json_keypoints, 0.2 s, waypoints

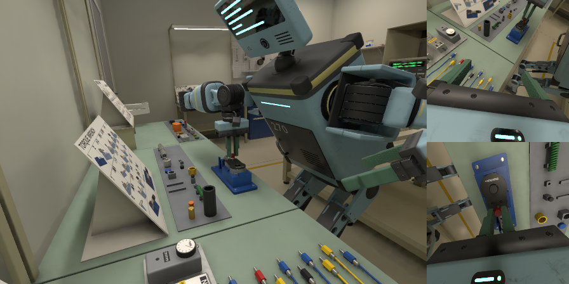R 329 -31 102, 0 -1 -100, 100 -1 0, 16. L 274 405 195, 34 -75 -58, -91 -41 0, 110. Base. Camera 631 651 368, -31 -91 -28, -94 34 -6
{"right": {"points": [329.1, -29.5, 221.7, 310.9, -30.3, 101.7, 346.8, -30.7, 101.7]}, "left": {"points": [233.9, 494.9, 264.1, 214.9, 378.9, 194.8, 333.6, 432.0, 195.4]}, "base": [0.0, 0.0, 0.000]}

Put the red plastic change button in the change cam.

{"right": {"points": [330.3, -28.9, 219.4, 320.2, -29.8, 99.4, 340.2, -30.0, 99.4]}, "left": {"points": [233.7, 494.6, 264.7, 214.9, 378.8, 195.1, 333.3, 432.6, 194.9]}, "base": [0.1, -0.3, 0.000]}
